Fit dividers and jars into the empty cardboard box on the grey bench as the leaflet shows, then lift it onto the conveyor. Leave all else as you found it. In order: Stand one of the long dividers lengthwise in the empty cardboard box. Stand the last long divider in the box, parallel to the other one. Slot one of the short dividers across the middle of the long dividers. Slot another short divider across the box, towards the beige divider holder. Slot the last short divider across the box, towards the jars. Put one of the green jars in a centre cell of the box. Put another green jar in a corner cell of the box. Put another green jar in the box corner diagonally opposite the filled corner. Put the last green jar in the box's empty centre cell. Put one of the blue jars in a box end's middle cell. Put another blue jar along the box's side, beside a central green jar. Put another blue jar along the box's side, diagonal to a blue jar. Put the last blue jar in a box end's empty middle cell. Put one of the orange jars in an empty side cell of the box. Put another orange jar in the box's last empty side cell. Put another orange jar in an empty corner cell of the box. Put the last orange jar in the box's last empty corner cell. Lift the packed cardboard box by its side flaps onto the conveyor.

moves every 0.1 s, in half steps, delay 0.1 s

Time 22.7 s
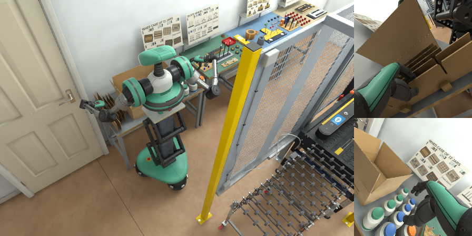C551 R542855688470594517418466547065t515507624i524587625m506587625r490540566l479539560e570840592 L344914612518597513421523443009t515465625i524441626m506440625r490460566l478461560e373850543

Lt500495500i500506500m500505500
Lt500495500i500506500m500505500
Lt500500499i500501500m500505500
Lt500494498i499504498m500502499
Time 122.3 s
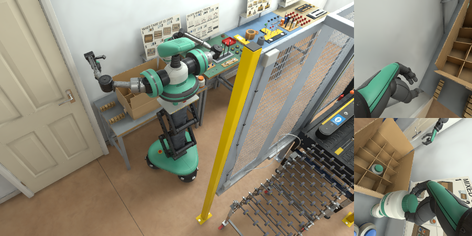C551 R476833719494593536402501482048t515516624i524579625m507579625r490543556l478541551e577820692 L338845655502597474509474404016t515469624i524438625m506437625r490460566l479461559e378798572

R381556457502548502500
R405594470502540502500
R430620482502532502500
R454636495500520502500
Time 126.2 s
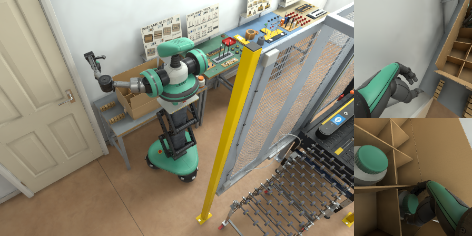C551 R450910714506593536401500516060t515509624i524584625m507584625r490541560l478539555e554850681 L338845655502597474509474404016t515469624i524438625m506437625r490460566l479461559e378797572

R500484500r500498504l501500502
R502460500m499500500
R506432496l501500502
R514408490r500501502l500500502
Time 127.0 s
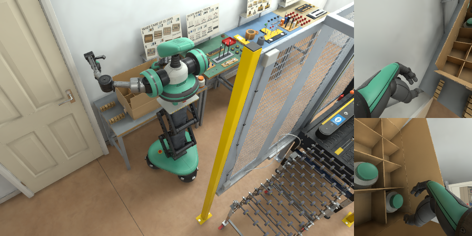C551 R456881710505593537401500516060t515509624i524584625m506584625r490540566l479539559e564840687 L338845655502597474509474404016t515469624i524438625m506437625r490460566l479461559e378797572

R579396466486460500500
R595412468482446502500
R611436473478438499500
R621460481478436497500e601392463
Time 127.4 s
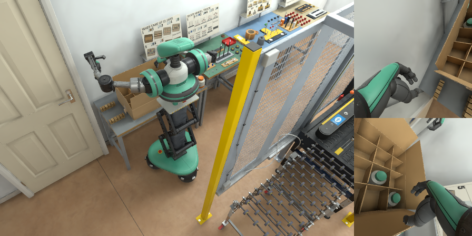C551 R473861702494596528401499484065t515507624i524587625m506587625r490540566l479539560e585819687 L338845655502597474509474404016t515469624i524438625m506437625r490460566l479461559e378797572

R624482485478432495500e581406456
R628504485476428493500e555406465
R626524483476426491500
R619550479478428489500
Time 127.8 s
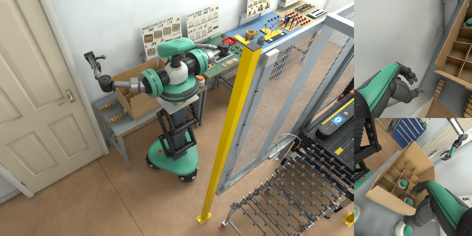C551 R498859697489599510421497439065t515507624i524587625m506587625r490540566l479539560e598799679 L338845655502597475509474404016t515469624i524438625m506437625r490460566l479461559e378798572

R603578473482436488500
R581600466486448488500
R559616462492462490500
R541622461496480494500
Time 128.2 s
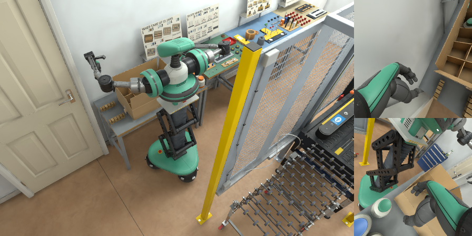C551 R517876691495600495453493412065t515507624i524587625m506587625r490540566l479539560e597805679 L338845655502597474509474404016t515469624i524438625m506437625r490460566l479461559e378798572

R527612467498492498500
R517588476
R508558486
R502526496
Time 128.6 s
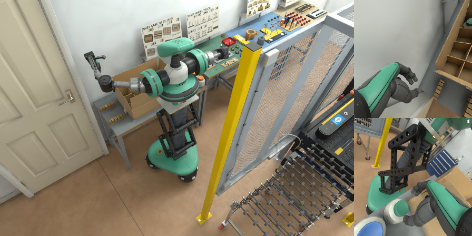C551 R522897685496600493458492410065t515507624i524587625m506587625r490540566l479539560e596815678 L338845655502597475509474404016t515469624i524438625m506437625r490460566l479461559e378798572

R500506500
R500500500
hold
R500506500
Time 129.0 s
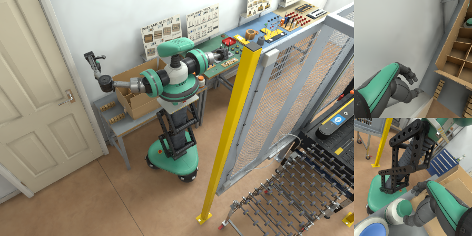C551 R522900685496600494458493410065t515507624i524587625m506587625r490540566l479539560e596815677 L338845655502597475509474404016t515469624i524438625m506437625r490460566l479461559e378798572

R496520502500500498500
R494534504
R494542504
R496542502t500505500i500496500m500496500
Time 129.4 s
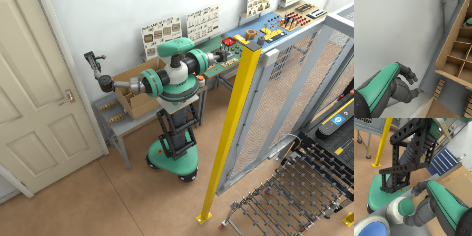C551 R522906685497600494458493410065t515507624i524587625m506587625r490540566l479539560e594822677 L338845655502597474509474404016t515469624i524438625m506437625r490460566l479461559e378798572

R496536500i500497500m500498500
R498526500t500502500i500498500m500499500
Rt500502500i500498500m500499500
Rt501511500i499494500m500494500r500500499l500500499
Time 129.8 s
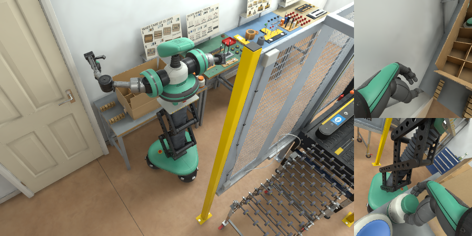C551 R521911686497600493458493410059t515510624i524584625m506585625r490540566l479539560e592826676 L338845655502597474509474404016t515469624i524438625m506437625r490460566l479461559e378798572

Rt500503500i500497500m500496500r500500501l501500500
Rt500504500i500495500m500495500
Rt500497500i501500500m500495500r500500501l500500501
hold
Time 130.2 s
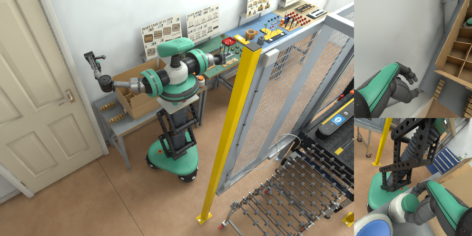C551 R521911686497600494458493410052t515513624i524580625m506579625r490540566l479539560e593826676 L338845655502597474509474404016t515469624i524438625m506437625r490460566l479461559e378798572

Rt500504500i500498500m500499500
Rt501515498i499493499m500497499r500500497l500500498
Rt501524496i499489499m500493498
Rt501524496i499489499m500490498r500500497l501500497
Rt501524495i499487498m500488497r500500497l501501497
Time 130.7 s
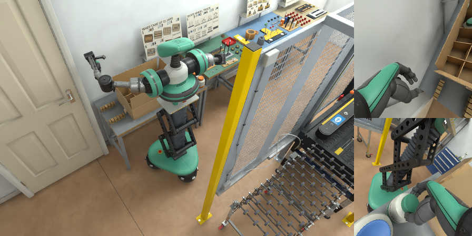C551 R521911686497600494458493410048t515516624i524579625m506579625r490540564l478539558e593826676 L338845655502597474509474404016t515469624i524438625m506437625r490460566l479461559e378798572

R500486498t502523495r500500497
R500470500r500500497l501500498
R500452500r500500497l500500498
R500440502
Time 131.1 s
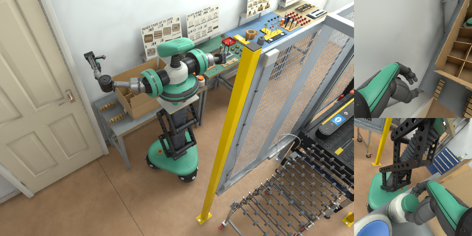C551 R521906686497600494458493410047t515516624i524579625m506578625r491540560l479540555e594822677 L338845655502597474509474404016t515469624i524438625m506437625r490460566l479461559e378798572

R500442502r500501497l500500498
R500452502
R500472500l500501498
hold
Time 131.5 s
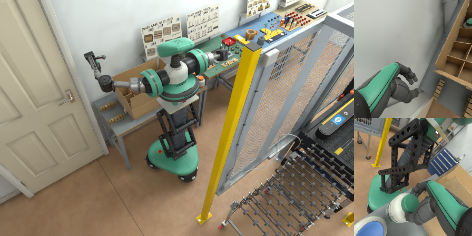C551 R521896686497600494458493410047t515516624i524579625m506578625r491541557l479540553e596815678 L338845655502597474509474404016t515469624i524438625m506437625r490460566l479461559e378798572

Rr499501499
hold
R500496500
R502476500r500501499l500501499
R502446502
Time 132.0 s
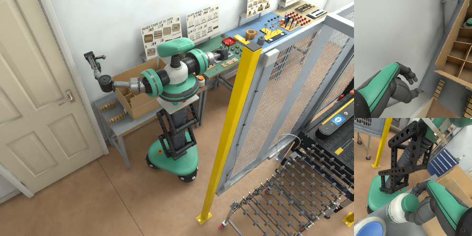C551 R521896686497600494458493410047t515516624i524579625m506578625r490542557l478541552e596814678 L338845655502597474509474404016t515469624i524438625m506437625r490460566l479461559e378798572

R502410502
R500382504
R498366502
R492362500
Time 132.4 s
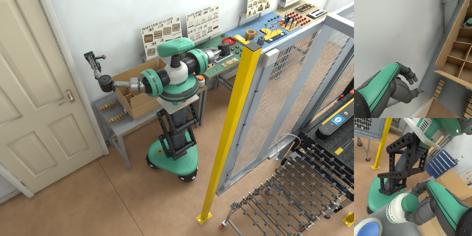C551 R522876687497600494458494409047t515516624i524579625m506578625r490542556l478542551e598795679 L338845655502597474509474404016t515469624i524438625m506437625r490460566l479461559e378798572

R484362496
R476364491498502500500
R470388487e502482494
R468420485
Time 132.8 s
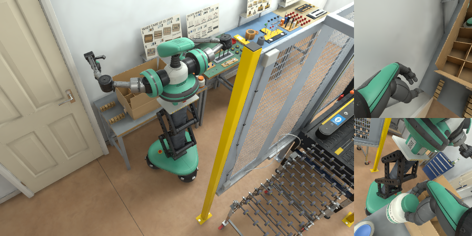C551 R518848685497600494458494410047t515516624i524579625m506578625r490542556l478542551e599783676 L338845655502597474509474404016t515469624i524438625m506437625r490460566l479461559e378798572

R466440483498498500500
R466442481e483646530
R459448479e457662539
R443454471
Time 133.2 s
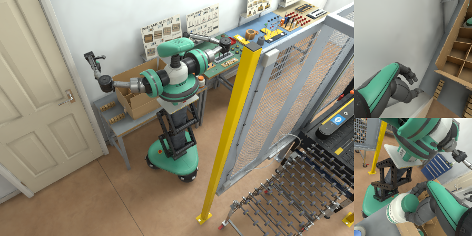C551 R511835681497600494458493409047t515516624i524579625m506578625r490542556l478542551e594807682 L338845655502597474509474404016t515469624i524438625m506437625r490460566l479461559e378797572

R431458462
R415464454
R395474445
R382486439
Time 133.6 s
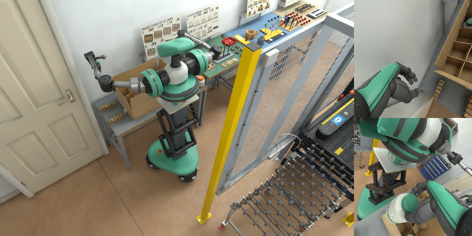C551 R496827673498600494458494409047t515516624i524579625m506578625r490542556l478542551e572822694 L338845655502597474509474404016t515469624i524438625m506437625r490460566l479461559e378798572

R374498439
R374510439
R373520441
R375530443e388510497
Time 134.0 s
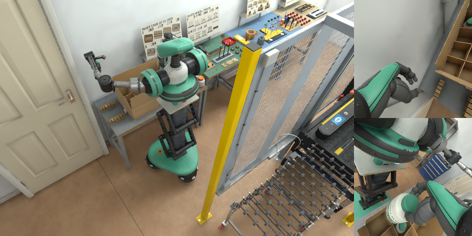C551 R467828659499600494458494409047t515516624i524579625m506578625r490542556l478542551e543827698 L338845655502597474509474404016t515469624i524438625m506437625r490460566l479461559e378798572

R379540445
R383550445
R387560441
R393570441
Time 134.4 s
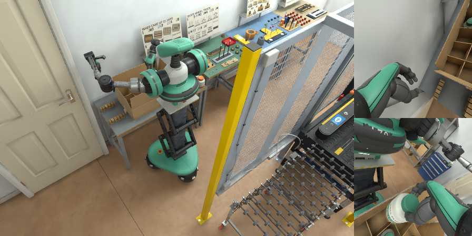C551 R445836649499600494458494409047t515516624i524579625m506578625r490542556l478542551e521829694 L338845655502597474509474404016t515469624i524438625m506437625r490460566l479461559e378798572

R399578441t503524495r500501500
R407586442
R415594442
R425602444
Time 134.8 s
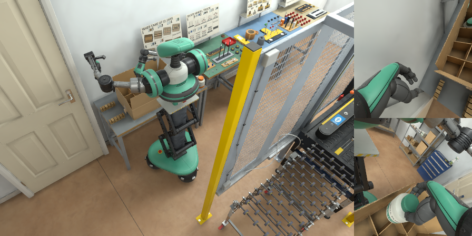C551 R425852636499600494458494409047t516516624i524579625m506578625r490543556l478542551e506833684 L338845655502597474509474404016t515469624i524438625m506437625r490460566l479461559e378798572

R435606448
R451598459502502504500e471518459
R467578471e483504480
R482550486e492498494
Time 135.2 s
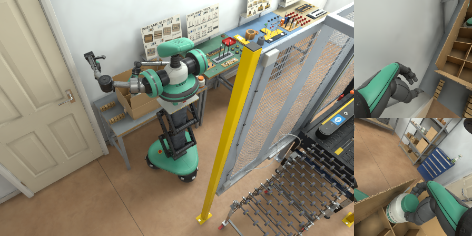C551 R411874625498600495458495409047t516516624i524579625m506578625r490543556l478542551e499836676 L338845655502597475509474404016t515469624i524438625m506437625r490460566l479461559e378798572

R494524496
R500506504498500502500
hold
hold
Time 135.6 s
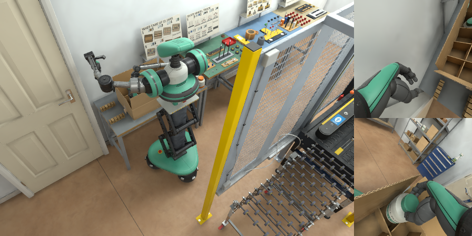C551 R410877624498600494458493409047t516516624i524579625m506578625r490543556l478542551e499836675 L338845655502597474509474404016t515469624i524438625m506437625r490460566l479461559e378798572

R496520498500500500500e496494500
R492544498500500498500e490490500
R494568500e490488500
R498584502e492492500
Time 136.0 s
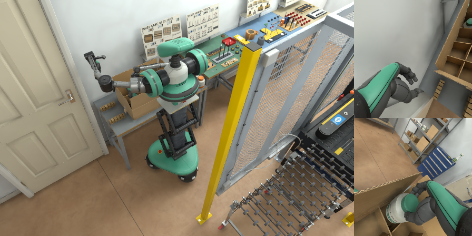C551 R409883624498600494458494409047t516516624i524579625m506578625r490543556l478542551e497835675 L338845655502597475509474404016t515469624i524438625m506437625r490460566l479461559e378798572

R502590502e494506488
R502590502e497524476
R502576500e499526472
R502558498
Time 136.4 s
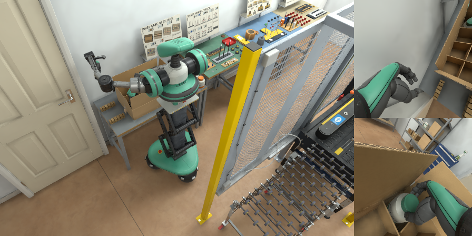C551 R409902624499600493458494409047t516516624i524579625m506578625r490543556l478542551e496838671 L338845655502597474509474404016t515469624i524438625m506437625r490460566l479461559e378798572

R500536500
R502524500t501524495
R502512500
hold
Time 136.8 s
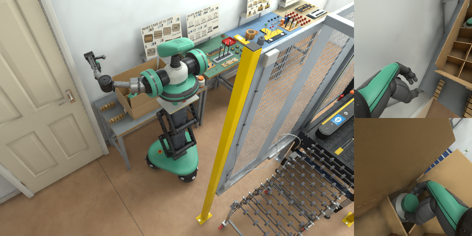C551 R409909624498600493458493409047t516516624i524579625m506578625r490543556l478542551e496840668 L338845655502597474509474404016t515469624i524438625m506437625r490460566l479461559e378798572

R500502500502500500500
hold
hold
R502504502t500518497i499491499m500492498
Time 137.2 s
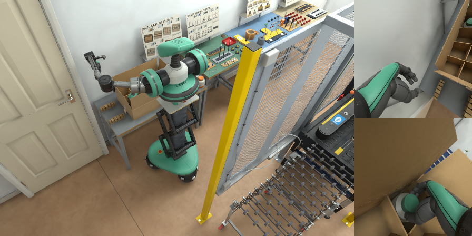C551 R409909624498600494458494409048t516516624i524579625m506578625r490543556l478542551e496840668 L338845655502597474509474404016t515469624i524438625m506437625r490460566l479461559e378798572

Rt500506500i500497500m500497500
Rt500499500i500501500m500501500
Rt500499500i500501500m500501500
Rt500499500i500502500m500502500
R500502500t500498500i500502500m500502500
R500500500t500494500i500505500m500505500r500499501l500499501
